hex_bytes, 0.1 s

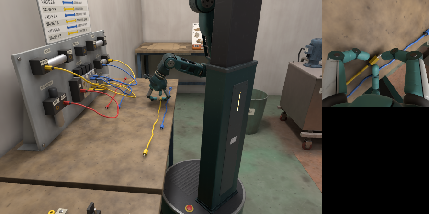R -13 478 1164, 6 93 37, 92 -19 33, 32, tips 0 -24 136, 21 12 137, -21 12 136. Base. Camera 1290, -1 42 91, 100 2 0

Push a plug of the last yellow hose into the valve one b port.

8347AA7FE800800800C95800800800800800800800800800800800800
